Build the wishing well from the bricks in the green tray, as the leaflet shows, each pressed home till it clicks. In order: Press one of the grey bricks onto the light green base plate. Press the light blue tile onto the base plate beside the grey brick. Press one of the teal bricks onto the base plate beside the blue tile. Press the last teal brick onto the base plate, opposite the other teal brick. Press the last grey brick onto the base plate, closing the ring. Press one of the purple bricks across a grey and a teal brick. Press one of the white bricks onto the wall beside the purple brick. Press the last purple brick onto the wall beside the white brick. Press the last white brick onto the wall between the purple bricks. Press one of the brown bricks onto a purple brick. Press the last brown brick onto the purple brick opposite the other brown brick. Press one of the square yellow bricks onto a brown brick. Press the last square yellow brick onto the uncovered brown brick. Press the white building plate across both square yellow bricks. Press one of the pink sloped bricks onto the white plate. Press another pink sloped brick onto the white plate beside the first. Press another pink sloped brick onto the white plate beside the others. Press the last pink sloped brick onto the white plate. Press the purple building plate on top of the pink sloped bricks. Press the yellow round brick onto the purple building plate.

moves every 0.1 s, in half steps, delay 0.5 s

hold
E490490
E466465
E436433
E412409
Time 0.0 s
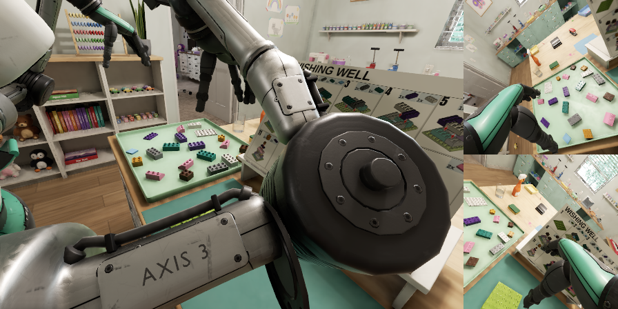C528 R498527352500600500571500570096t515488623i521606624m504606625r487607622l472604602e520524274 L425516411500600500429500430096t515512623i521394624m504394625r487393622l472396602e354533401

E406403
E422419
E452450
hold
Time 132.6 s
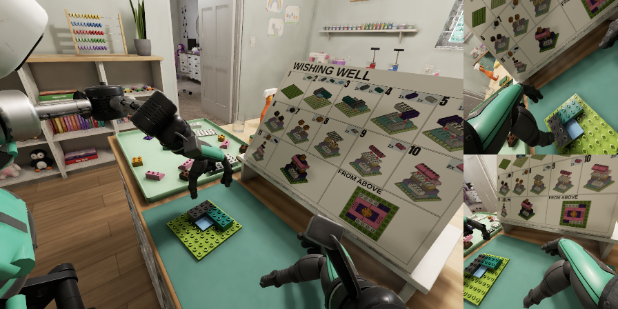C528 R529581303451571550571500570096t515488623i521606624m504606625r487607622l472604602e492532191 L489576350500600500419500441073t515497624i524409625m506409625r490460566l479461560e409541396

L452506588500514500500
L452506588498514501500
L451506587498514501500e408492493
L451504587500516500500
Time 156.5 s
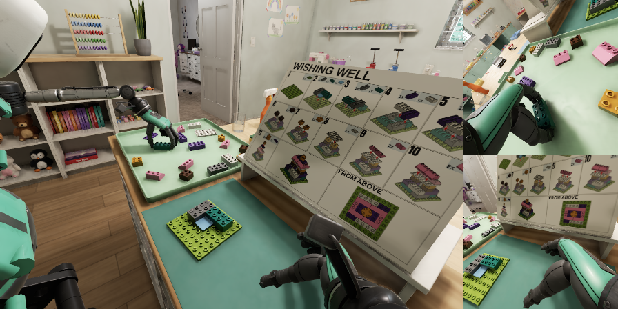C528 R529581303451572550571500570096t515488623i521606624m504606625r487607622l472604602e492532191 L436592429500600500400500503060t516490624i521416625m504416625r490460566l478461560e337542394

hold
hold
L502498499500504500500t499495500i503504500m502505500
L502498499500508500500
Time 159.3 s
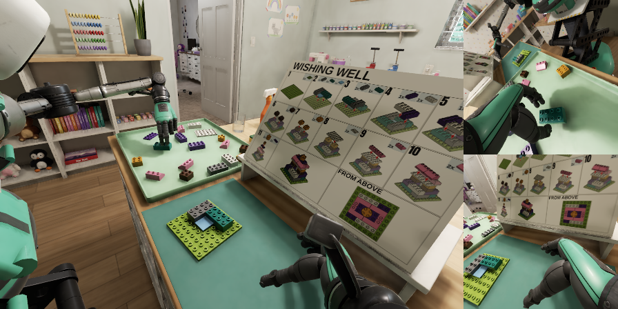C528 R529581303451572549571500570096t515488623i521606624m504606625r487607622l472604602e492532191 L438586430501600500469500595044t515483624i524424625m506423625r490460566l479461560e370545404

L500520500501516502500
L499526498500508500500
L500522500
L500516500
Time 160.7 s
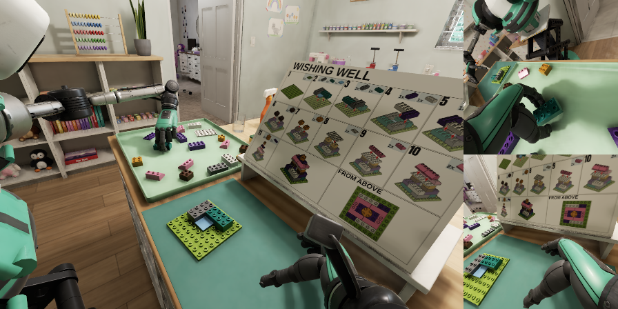C528 R529581303451572549571500570096t515488623i521606624m504606625r487607622l472604602e492532191 L438592430500600500502500600044t515482624i524424625m506423625r490460566l479461560e379547404

Lt500497500i500505500m500505500
Lt500496500i500505500m500505500
Li500505500m500506500
Lt500495500i500506500m500506500
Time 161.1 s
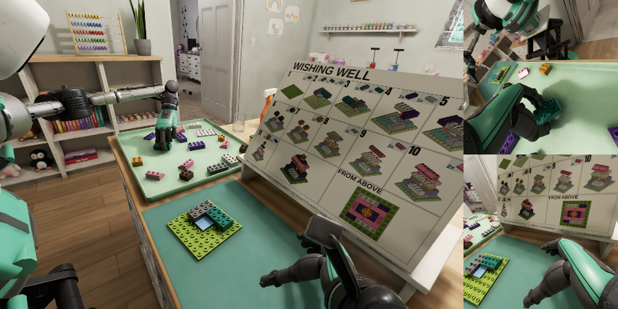C528 R529581303451572549571500570096t515488623i521606624m504606625r487607622l472604602e492532191 L438592430500600500502500600033t515477624i524430625m506430625r490460567l478461560e379547404

Lt500494500i500507500m500506500
Li500507499m500507499
Lt500498499i499509499m500508499
Lt500492498i499506498m500505498r500500499l501500499
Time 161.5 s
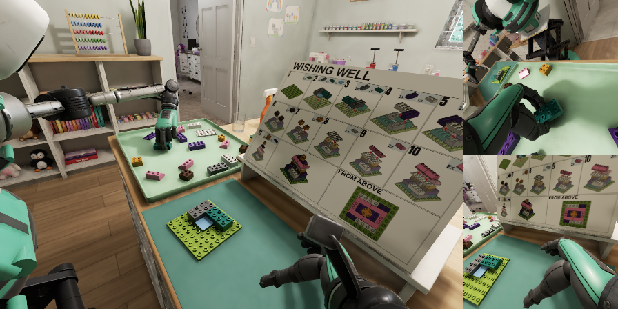C528 R529581303451572550571500570096t515488623i521606624m504606625r487607622l472604602e492532191 L438592430500600500502500600027t515476624i524434626m506434626r490460567l478461560e379547404

Lt500485497i498507498m499506497r500500498l501500498
Lt501479495i498508497m499507496r500500497l501500497
Lt501479495i498509497m499509496r500500497
Lr500500497l501500497
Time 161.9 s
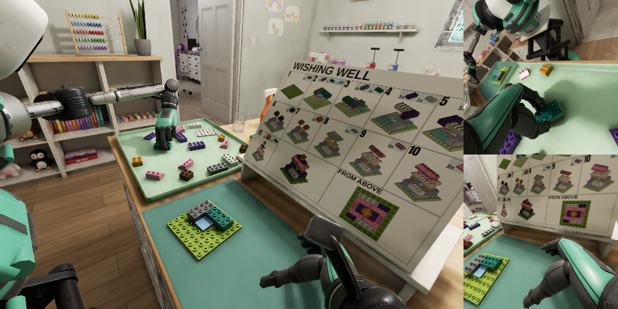C528 R529581302451572550571500570096t515488623i521606624m504606625r487607622l472604602e492532191 L438591430500600500502500600023t515476625i525438626m507438627r490460567l478461560e379546404

Lt502481495r500500497
Li499509497r500500497l501499498
Lr500500497l500500498
Lr500500497l500500498
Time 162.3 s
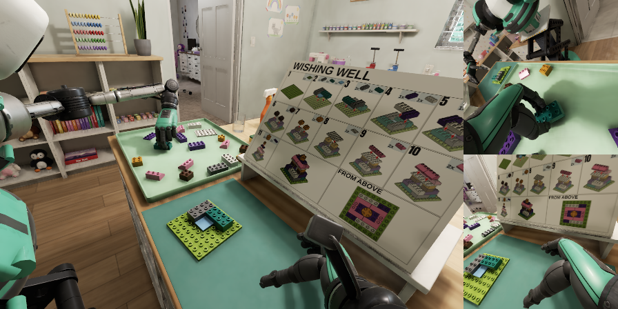C528 R529581303451572550571500570096t515488623i521606624m504606625r487607622l472604602e492532191 L438591430500600500502500600021t514475625i523440626m506439626r490460564l479461558e379547404

Lr500500497l500500498
Lr500499498l500499498
L500498500
L500492500r499499499l500499498e500490500
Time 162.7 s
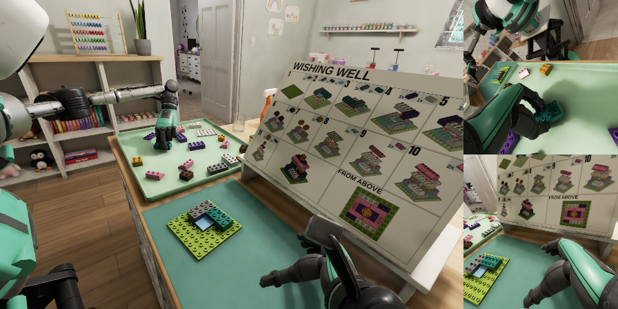C528 R529581303451572550571500570096t515488623i521606624m504606625r487607622l472604602e492532191 L438592430500600500502500600021t515476625i523440626m506439625r490460561l479460555e379547404

L501484502r499499499e501486502
L500478500r499499499l500499499
L499476498r500498499
L500472500
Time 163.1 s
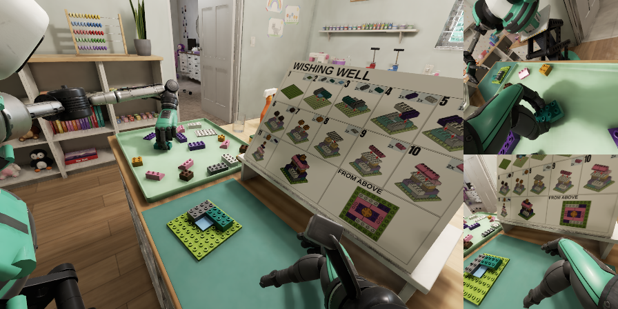C528 R529581303451572550571500570096t515488623i521606624m504606625r487607622l472604602e492532191 L438592430500600500502500600021t515476625i524440626m506439625r491460558l478460553e379547404

L500482500
L500492500
hold
hold
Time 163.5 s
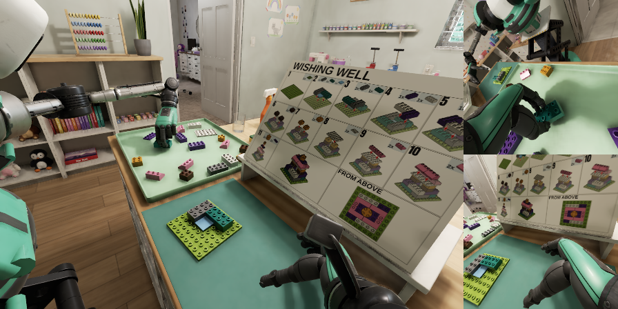C528 R529582303451572549571501570096t515488623i521606624m504606625r487607622l472604602e492532191 L438589430500600500502500600020t515475625i524440626m506439626r490459557l478459551e379545404

L502496493500502500500t502479495i498510497m500510496
L506492482500506500500t502474492i498513496m500512495
L513486467500512500500t502473492
L517480451500516500500t502474492i498514495m499513494e497490500
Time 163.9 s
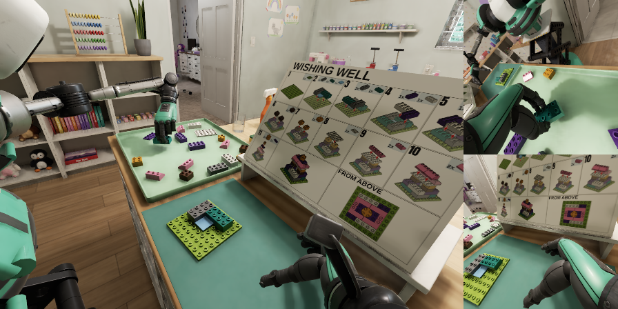C528 R529581303451572550571500570096t515488623i521606624m504606625r487607622l472604602e492532191 L438585430500600500502500600020t515475625i524440626m506439626r490457556l478459551e379543404

L525474432500520500500t503474492e498478501
L533474419500522500500e504470502
L534484410498522501500e510478500
L534492407498522501500e514490499
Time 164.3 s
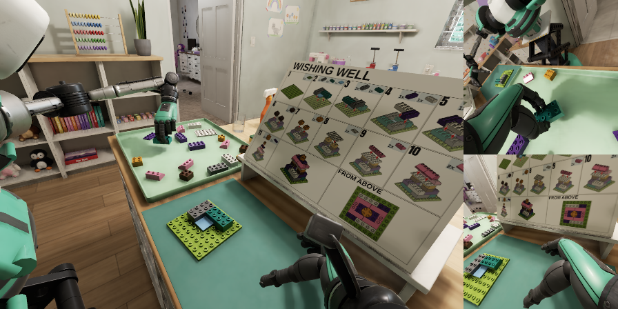C528 R529581303451572549571500570096t515488623i521606624m504606625r487607622l472604602e492532191 L440584427500600500506500600020t515474625i524440626m507439626r490457556l478459551e379543404

L535496404499520498500e522498498
L536500403499520498500e529504498
L536496403497520500500e536502494
L536500403498520501500e543504494
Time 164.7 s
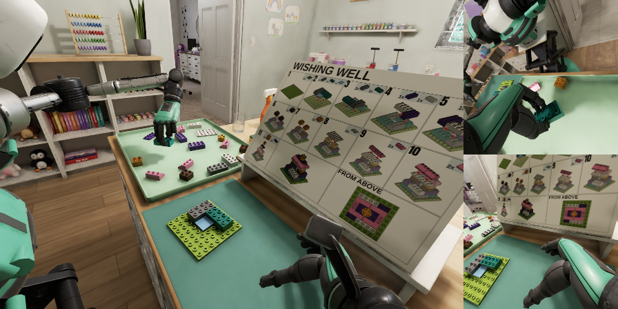C528 R529581303451572549571500570096t515488623i521606624m504606625r487607622l472604602e492532191 L446579410500600501522499598019t514474625i524440626m506439626r490457556l478459551e379539404

L537498405500518500500e548500490
L536500406500518500500e551502488
L536496406499520498500e556500484
L536500406497520500500e561502480
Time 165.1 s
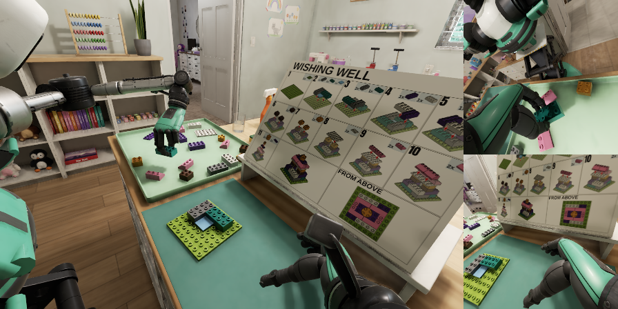C528 R529581303451572549571500570096t515488623i521606624m504606625r487607622l472604602e492532191 L454579390500600500537500593019t514474625i524440626m506439626r490457556l478459551e385538403

L534498407497520500500e564500475
L534498407500520500500e566500471
L535498404500518500500t504474492e569500464
L535500404499518498500e569500459
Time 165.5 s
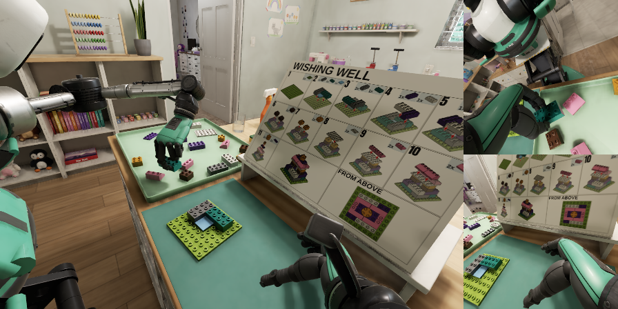C528 R529581303451572550571500570096t515488623i521606624m504606625r487607622l472604602e492532191 L461579372500600501548499588019t514474625i524440626m506439626r490457556l478459551e394538402

L536500406499520498500e567498453
L535506412499518498500e566500448
L536516429499512498500e556504451
L533528449
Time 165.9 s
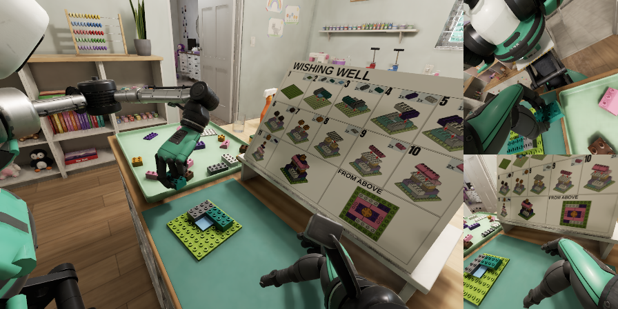C528 R529582303451572549571501570096t515488623i521606624m504606625r487607622l472604602e492532191 L469579349499600501562500579019t515474625i524440626m506439626r490457556l478459551e411539394

L523534472500502500500
L512534486
L503526495
L500516500
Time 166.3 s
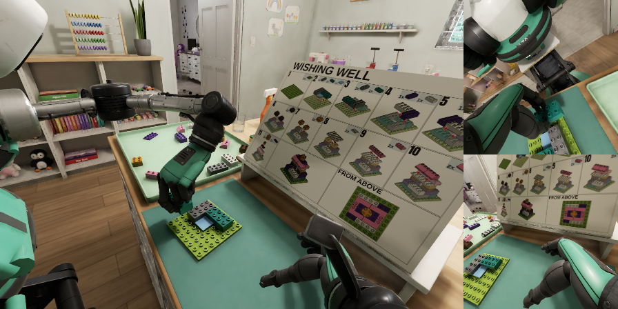C528 R529581303451572550571500570096t515488623i521606624m504606625r487607622l472604602e492532191 L477580330500600500571500570020t515474625i524440626m506439626r490457556l478459551e425538384

L498508501
hold
hold
hold
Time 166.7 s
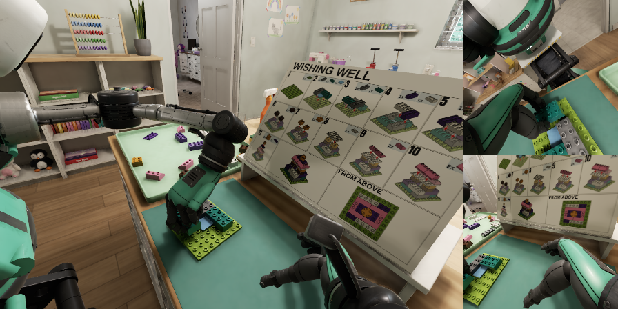C528 R529582303451572549571500570096t515488623i521606624m504606625r487607622l472604602e492532191 L480587326499600500572500570020t515474625i524440626m506439626r490457556l478459551e429542379

L501498502
L501500502500498500500
L502500503498496504500
L502502506498496507500
L502502506498496507500
L502502506
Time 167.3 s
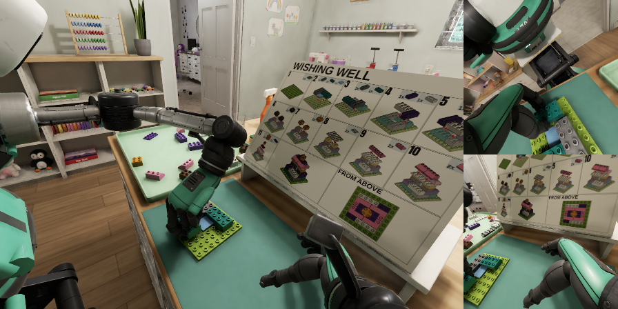C528 R529581303451572550571500570096t515488623i521606624m504606625r487607622l472604602e492532191 L480588326500600500572500570020t515474625i524440626m506439626r490457556l478459551e429543380

L501502502500498503500t505474492
L500504500
L500506500
L500506500
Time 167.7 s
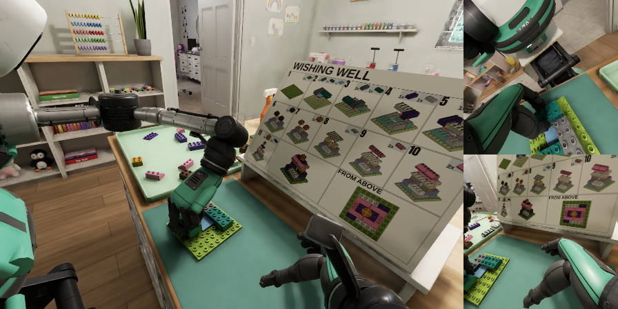C528 R529581303451572550571500570096t515488623i521606624m504606625r487607622l472604602e492532191 L481589327496600499570503571020t515474625i524440626m506439626r490457556l478459551e429543379

L500504500
L500506500
L500500500
Lt502474491
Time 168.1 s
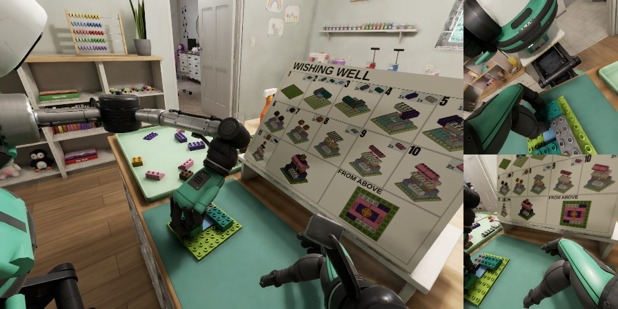C528 R529581303451572550571500570096t515488623i521606624m504606625r487607622l472604602e492532191 L481589328495600498569505572020t516474625i524440626m506439626r490457556l478459551e429544379

hold
hold
hold
hold
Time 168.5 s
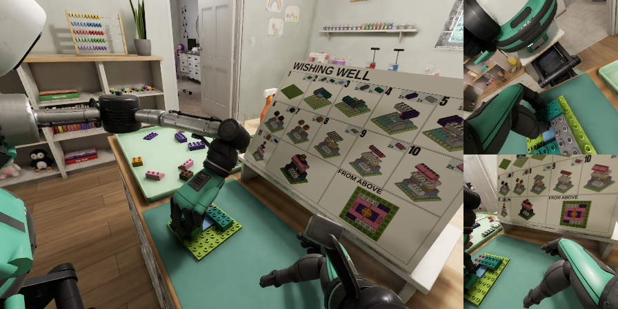C528 R529581303451572550571500570096t515488623i521606624m504606625r487607622l472604602e492532191 L481590328495600498569505572020t517474625i524440626m506440626r490457556l478459551e429544379

hold
L498500501503502500500t501474492
L497500500503506500500
L499502498504506502500
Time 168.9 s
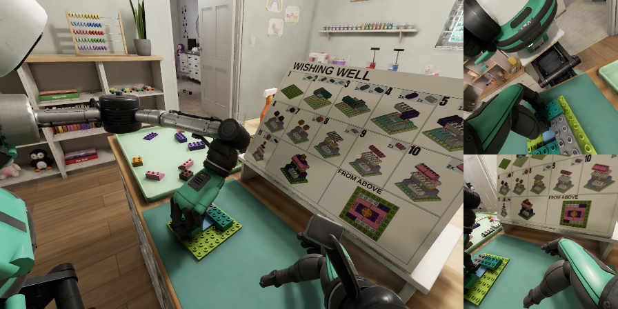C528 R529581303451572549571500570096t515488623i521606624m504606625r487607622l472604602e492532191 L481590328495600499569505572019t517474625i524440626m506439626r490457556l478459551e429544379

L500502497504506502500
L500502500
L500504500
L500506500
L500508500
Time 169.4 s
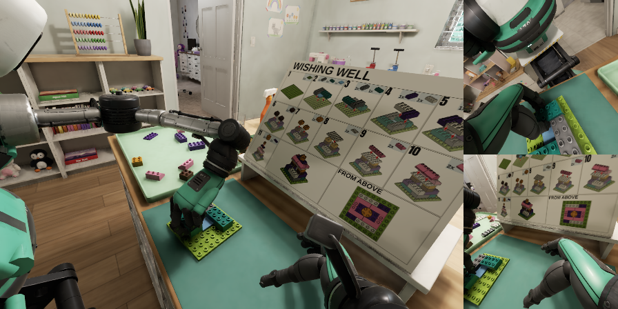C528 R529581303451572550571500570096t515488623i521606624m504606625r487607622l472604602e492532191 L481590328494600500571504570020t516474625i524440626m506439626r490457556l478459551e430544378

L500498500
hold
hold
hold
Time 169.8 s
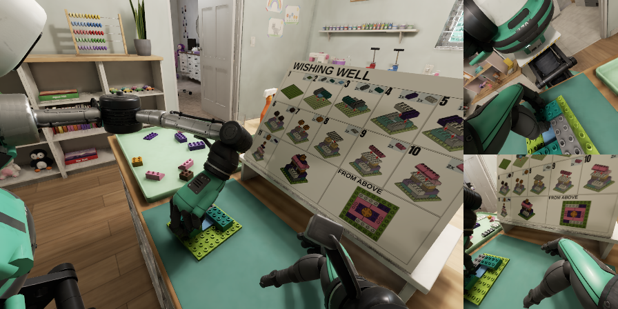C528 R529581303451572550571500570096t515488623i521606624m504606625r487607622l472604602e492532191 L481590328494600502572503569020t516474625i524440626m506439626r490457556l478459551e431544377

hold
hold
L498500501
L498506501
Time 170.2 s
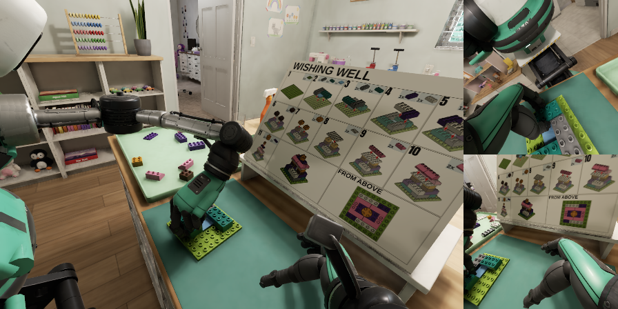C528 R529582303451572549571501570096t515488623i521606624m504606625r487607622l472604602e492532191 L481590328494600502572503569020t516474625i524440626m506439626r490457556l478459551e431544377

L500512500
L500516500
L500518500500500500500
hold
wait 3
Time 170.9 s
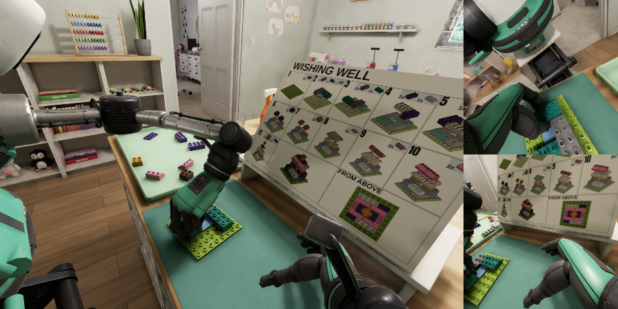C528 R528581303451572550571500570096t515488623i521606624m504606625r487607622l472604602e492531191 L481590328494600502572503569020t516474625i524440626m506439626r490457556l478459551e431544377

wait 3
L501504502
L500506500
L500504500
L498500501
hold
L500498500
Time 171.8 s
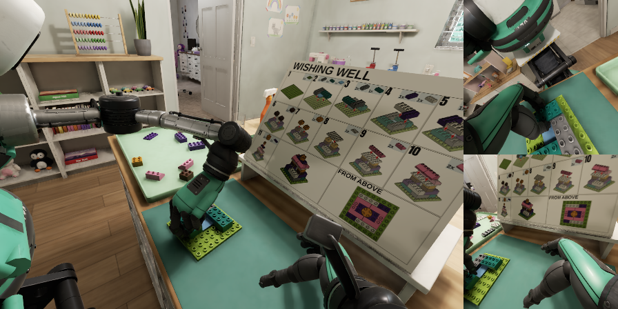C528 R528581303451572550571500570096t515488623i521606624m504606625r487607622l472604602e492532191 L481590328495600503572502569020t516474625i524440626m506439626r490457556l478459551e431544377

hold
L500500500
Lt501480495i498510497m500509496
Lt500493499i499503499m500503499
L500498500t500501500i500499500m500499500
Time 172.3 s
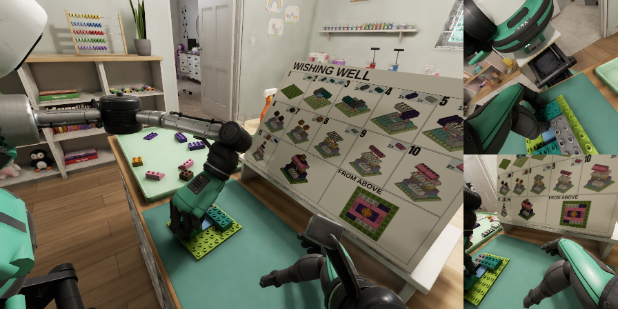C528 R529581303451572550571500570096t515488623i521606624m504606625r487607622l472604602e492532191 L481590328494600502572503569020t516474625i524440626m506439626r490457556l478459551e431544377

Lt500501500i500499500
Lt500502500i500498500m500498500
Lt500502500i500498500m500498500
Lt500505499i500493499m500493499r500501501l500501501
Lt500507499i500489499m500489499r500503503
Lt500504499m500491499r500502506l501502505
Lt499500500r500500505l501501504
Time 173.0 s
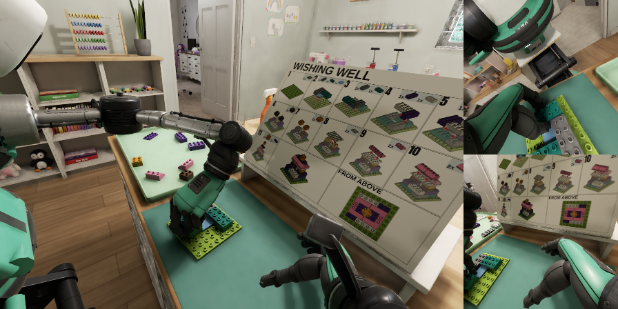C528 R529581303451572550571500570096t515488623i521606624m504606625r487607622l472604602e492532191 L481590328494600502572503569024t516477625i524438626m506437626r490457556l478459551e431544377

Lt499497500i500499500m500499500r500500504l501502504
Ll501500504
L500498500r500500502
Lr500500502
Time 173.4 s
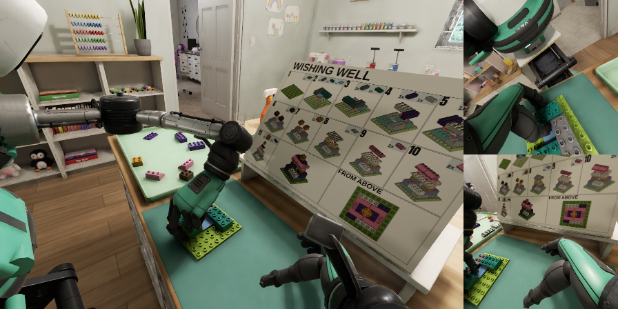C528 R529581303451572550571500570096t515488623i521606624m504606625r487607622l472604602e492532191 L481590328494600502572503569040t516483624i524428625m506428625r490460559l478460553e431544377

L500496500r500500502l500500501
L499494498r500500502
L499490498
L498484501r500500501
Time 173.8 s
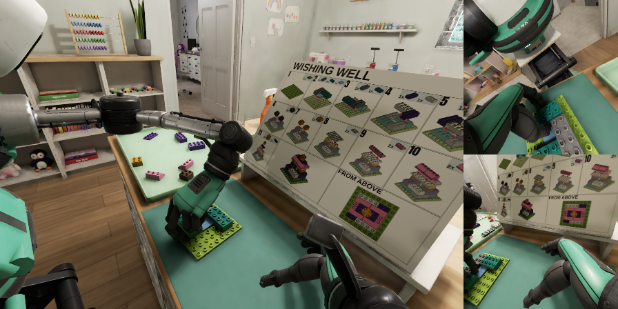C528 R529581303451572550571500570096t515488623i521606624m504606625r487607622l472604602e492532191 L481590328494600502572503569039t515480624i524427625m506426625r490460563l479461558e431544377

L498480501
L498482504500500497500
L498488507499500496500
L496492511498500494500
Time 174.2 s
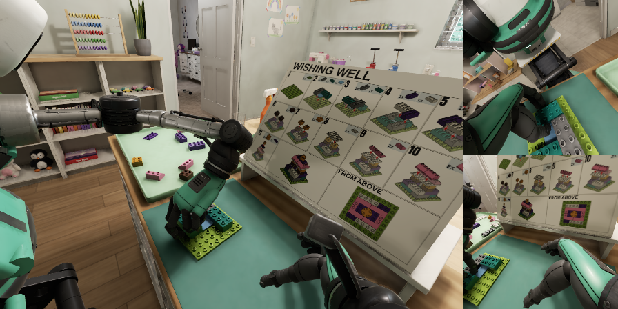C528 R529581303451572550571500570096t515488623i521606624m504606625r487607622l472604602e492532191 L481589328494600502572503569038t515480624i524427625m506426625r490460565l479461559e431544377

L493496511498502494500
L493498511498502494500
hold
L500498503499500498500
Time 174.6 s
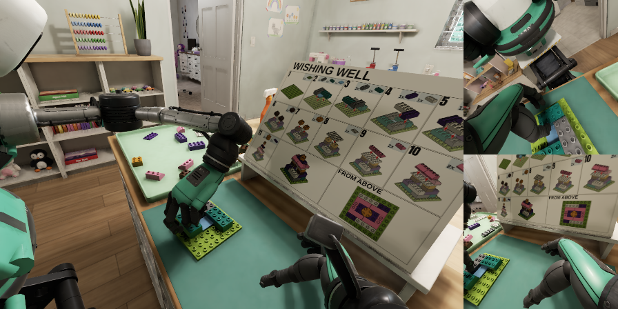C528 R529581303451572550571500570096t515488623i521606624m504606625r487607622l472604602e492532191 L481585328496600502572502569038t515480624i524427625m506426625r490460566l479461559e430542378

L498500501
L498500501
hold
Lt500498500i500503500m500503500
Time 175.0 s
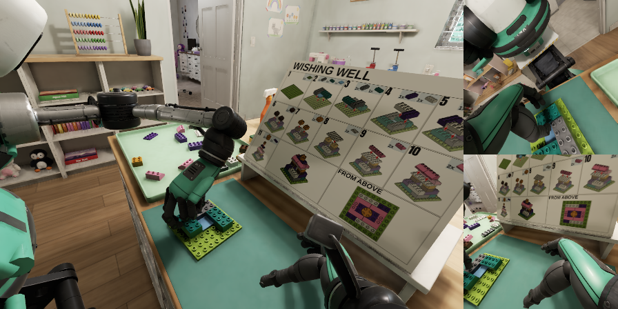C528 R529581303451572550571500570096t515488623i521606624m504606625r487607622l472604602e492532191 L480585330500600500573500568038t515480624i524427625m506426625r490460566l479461559e428542381

L500498500t500496500i500505500m500505500
L500496500t500496500i500505500
Lt500496500i500505500m500505500
Lt500496500i500505500m500505500
L500500500i500505500m500505500
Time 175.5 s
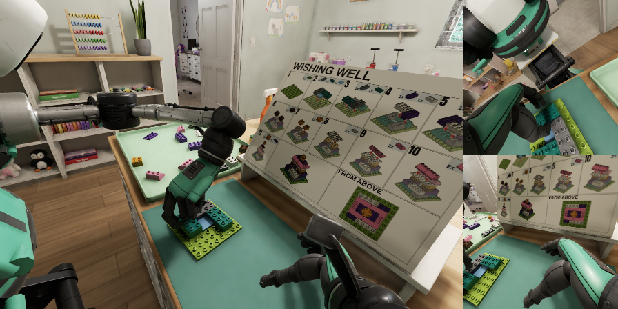C528 R529581303451572550571500570096t515488623i521606624m504606625r487607622l472604602e492532191 L480585331500600500573500569038t515480624i524427625m506426625r490460566l479461559e427543381

Lt500496500i500506500m500505500
Lt500496500i500506500m500505500
Lt500496500i500506500m500505500
Lt500496500i500506500m500505500
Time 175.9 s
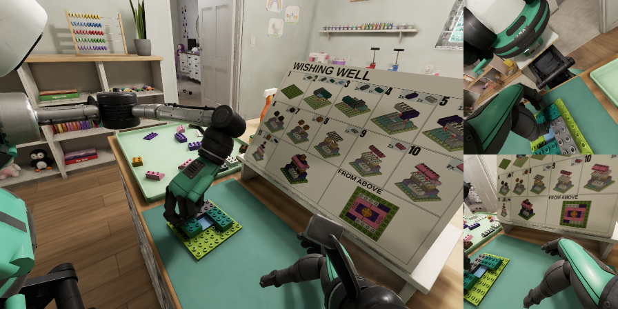C528 R529581303451572550571500570096t515488623i521606624m504606625r487607622l472604602e492532191 L480584331500600500573500568029t515476624i524432625m506432625r490460566l479461559e427542381

Lt500496500i500506500m500505500
Lt500496500i499506500m500505500
L500504500t500496500i499505500m500505500
L500510500t500496500m500505500
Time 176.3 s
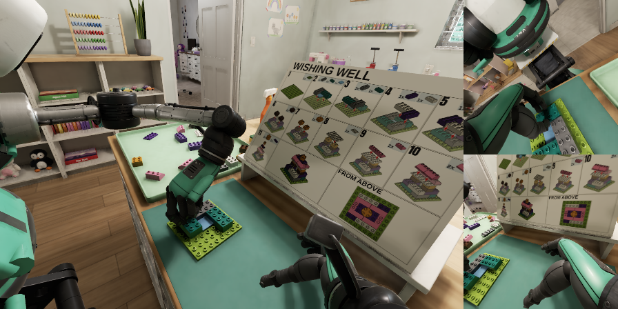C528 R529581303451572550571500570096t515488623i521606624m504606625r487607622l472604602e492532191 L480584331500600500573500569018t515472624i524439626m506438625r490460566l479461559e427543381

L500514500t500496500m500504500
L500514500t500495500
L501516502t500495500
L503518500t500495500
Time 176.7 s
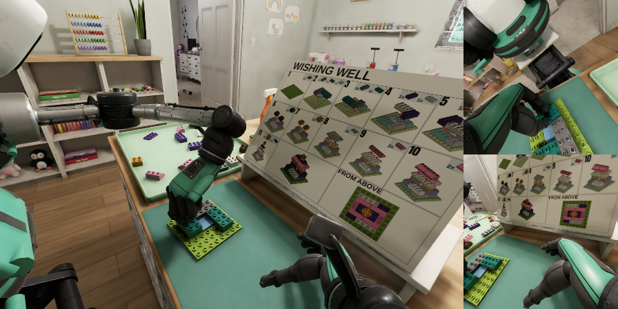C528 R529581303451572550571500570096t515488623i521606624m504606625r487607622l472604602e492532191 L480585331500600500573500568007t515467624i524446626m506444625r490460566l479461559e427543381

L503518500t500498499i500503499m500502499
Lt500493497i499506498m500504498r500500498l500500499
L502520503t500490496i499507498m499505498r500500497l500500497
Lt500489496m499504498
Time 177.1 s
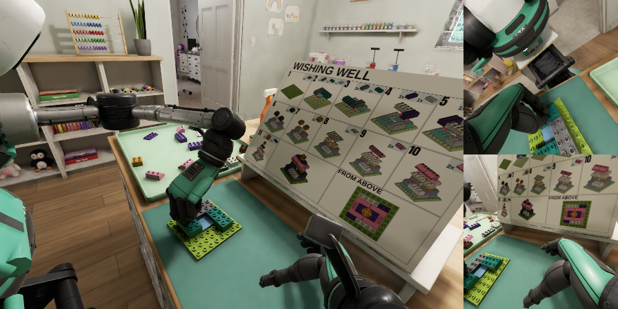C528 R528581303451572550571500570096t515488623i521606624m504606625r487607622l472604602e492532191 L479586330500600500573500568000t515462624i523449626m506449625r490460566l479461559e427543381

Lt500488495i498507497r500500497
Lt500488496r500500497l501499498
hold
L502518503m500503498r500500497l500499498
